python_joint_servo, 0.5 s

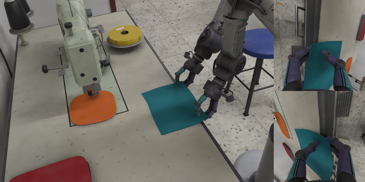R joints 111 -5 48 91 -120 -25 -99, 383 101 14, 45 45 -77, -54 -55 -64, 13, tips 0 -6 96, 8 18 97, -8 18 97. L joints 135 -10 16 134 -94 -46 -17, 269 215 15, 27 61 -74, 54 55 64, 16, tips 0 9 96, 8 -17 97, -8 -20 97. Torso joints 212. Camera 109 777 594, 42 -64 -64, -87 -48 -10
right.servo_j([1.940, -0.095, 0.834, 1.594, -2.098, -0.428, -1.729])
right.gripper.move(0.013)
right.move_thumb(0.000, -0.006, 0.096)
right.move_index(0.008, 0.018, 0.097)
right.move_middle(-0.008, 0.018, 0.097)
left.servo_j([2.362, -0.178, 0.282, 2.342, -1.642, -0.805, -0.301])
left.gripper.move(0.016)
left.move_thumb(0.000, 0.009, 0.096)
left.move_index(0.008, -0.017, 0.097)
left.move_middle(-0.008, -0.020, 0.097)
torso.move(0.212)

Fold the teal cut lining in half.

right.servo_j([1.953, -0.095, 0.831, 1.596, -2.080, -0.421, -1.739])
right.gripper.move(0.000)
right.move_thumb(0.000, 0.005, 0.093)
right.move_index(0.008, 0.010, 0.095)
right.move_middle(-0.008, 0.010, 0.095)
left.servo_j([2.383, -0.172, 0.283, 2.349, -1.631, -0.803, -0.320])
left.gripper.move(0.007)
left.move_thumb(0.000, -0.001, 0.096)
